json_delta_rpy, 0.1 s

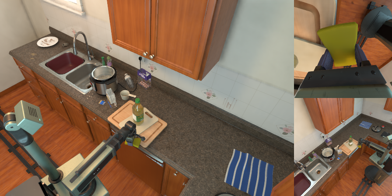R 500 91 974, 0 0 -100, -84 -54 0, 58. Base. Camera 40 -590 2273, 47 52 -71, 74 -67 0

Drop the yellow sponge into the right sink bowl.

{"arm": {"grip": 0.60}, "base": {"forward": -3.3, "left": 18.5, "turn_left": 0.6}}
